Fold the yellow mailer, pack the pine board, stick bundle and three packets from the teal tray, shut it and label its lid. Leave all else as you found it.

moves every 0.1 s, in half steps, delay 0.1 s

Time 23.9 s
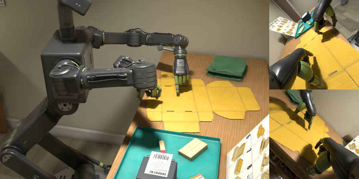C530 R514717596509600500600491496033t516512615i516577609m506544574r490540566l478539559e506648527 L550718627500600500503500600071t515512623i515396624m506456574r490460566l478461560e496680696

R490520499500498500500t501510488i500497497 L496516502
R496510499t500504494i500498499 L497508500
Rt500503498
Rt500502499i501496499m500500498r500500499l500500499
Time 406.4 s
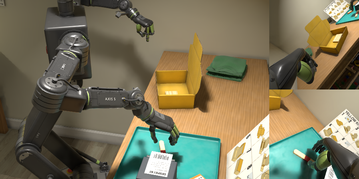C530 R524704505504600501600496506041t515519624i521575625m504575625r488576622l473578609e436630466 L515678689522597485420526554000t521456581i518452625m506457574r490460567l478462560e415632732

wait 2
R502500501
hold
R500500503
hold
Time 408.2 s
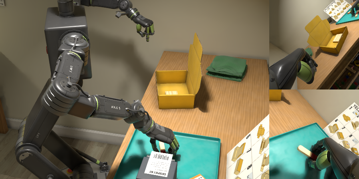C530 R524718506504600501600496507036t515522624i521573626m504573625r488573622l473575609e444632466 L515678689522597485420526554000t521456581i518452625m506457574r490460567l478462560e415632732

Ri500499500m500499500
Rt500505500i500493499m500495500r500494500l500495500
Rt500511500i500486499m500489500r500488500l500489500
Ri500488500m500489500r500488500l500488500
Rt500509500i500496500m500493500r500495500l500495500
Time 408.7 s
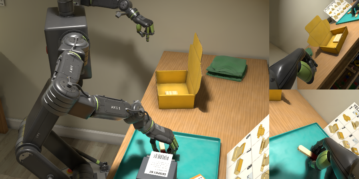C530 R524718506504600501600496506018t515530624i521562625m504563625r488563622l473565609e444632466 L515678689522597485420526554000t521456581i518452625m506457574r490460567l478462560e415632732

Rt500497500m500495500r500496500l500495500
Rt500502499i500497499m500500499r500495500l500495500
Rt501508497i500493498m500499499
Rt502517495i500491498m500499499
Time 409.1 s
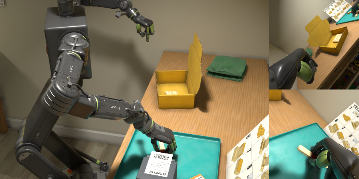C530 R524718506504600501600496506016t515529624i521561625m504561625r488559622l472560609e444632466 L515678689522597485420526554000t521456581i518452625m506457574r490460567l478462560e415632732

Rm500497499r500497499
Ri499491497r500496498l500499500
Rt501515496i499490497m500496499
Rm500497499
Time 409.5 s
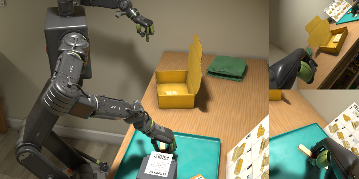C530 R524718506504600501600496506014t516531624i521561625m504560624r487558622l473558609e444632466 L515678689522597485420526554000t521456581i518452625m506457574r490460567l478462560e415632732

Rt500515495r501498499
R500496500
R500480500
R499464502
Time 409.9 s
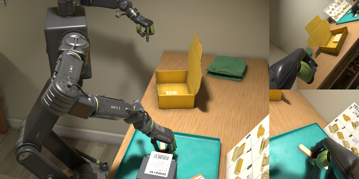C530 R524718506504600501600496506014t516531624i521561626m504560624r488558622l473558609e443632466 L515678689522597485420526554000t521456581i518452625m506457574r490460567l478462560e415632732

R499458504
R500460506500500497500
R504464517500500494500
R509466529500500494500
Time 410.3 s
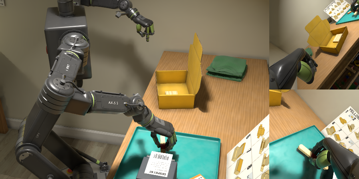C530 R524709507505600500600495506014t516531624i521561626m504560624r488558622l473558609e440630466 L515678689522597485420526554000t521456581i518452625m506457574r490460567l478462560e415632732

R513464546501500493500
R514462560501498493500e527516499
R521464571501498490500
R524470576501500490500
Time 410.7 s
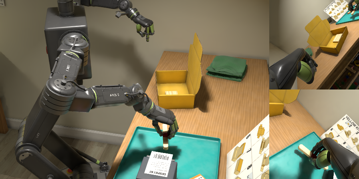C530 R528701518511599501599489507014t516531624i521561626m504560624r488558622l473558609e446633466 L515678689522597485420526554000t521456581i518452625m506457574r490460567l478462560e415633732

R526474578501500490500
R527478579501500490500t499515495i499489496r500499499
R532480583502500489500
R535482591500500487500
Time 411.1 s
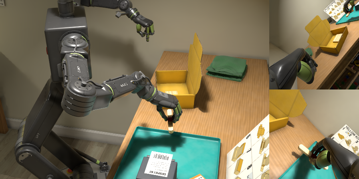C530 R534696535519598501598481507013t515531624i521560625m504560624r488558621l473558609e465635469 L515678689522597485420526554000t521456581i518452625m506457574r490460567l478462560e415633732

R536484597500500487500
R536486599500500487500e617508561
R531490598500498487500e609508573
R526492599502498486500e598514579
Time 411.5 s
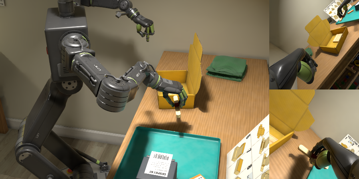C530 R543693557528596502596472507013t515531624i520560625m504560625r488559621l473558609e491637483 L515678689522597486420526554000t521456581i518452625m506457574r490460567l478462560e415632732

R517496599502500486500e589524587
R512498600502500486500e581526596
R510500599500500487500e570524600
R507502599500500487500e560526602
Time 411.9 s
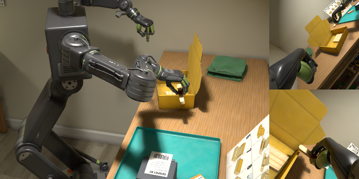C530 R548693579538593503592462507013t515531624i520560625m504560625r488559621l473558609e509643503 L515678689522597485420526554000t521456581i518452625m506457574r490460567l478462560e415633732

R506500595502500489500e547522599
R503504585501500490500e535522591
R507498580502500491500e525516585
R508502576500498494500e519516579
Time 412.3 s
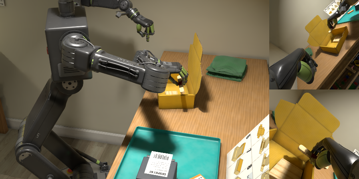C530 R550693600545589503589455506013t515531624i520560625m504560625r488559621l473558609e518647524 L515678689522597485420526554000t521456581i518452625m506457574r490460567l478462560e415633732

R508506573e514514576
R508514567501500498500t500514496r500499500e508516570
R507516551e501514554
R507520532e500514537
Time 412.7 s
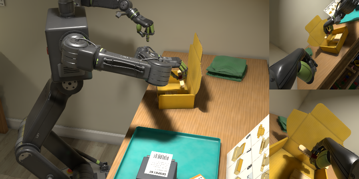C530 R552695617547588503588453507013t515531624i520560625m504560625r488559622l473558609e519650539 L515678689522597485420526554000t521456581i518452625m506457574r490460567l478462560e415633732

R504528520e498516524
R502536513
R502538507
R500542500
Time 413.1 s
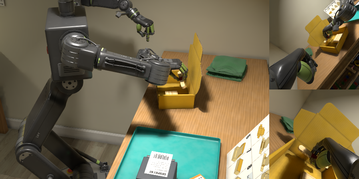C530 R554704621547588503588453507014t514531624i520560625m504560625r488559622l473558609e519655543 L515678689522597485420526554000t521456581i518452625m506457574r490460567l478462560e415633732

R500526500
hold
hold
hold
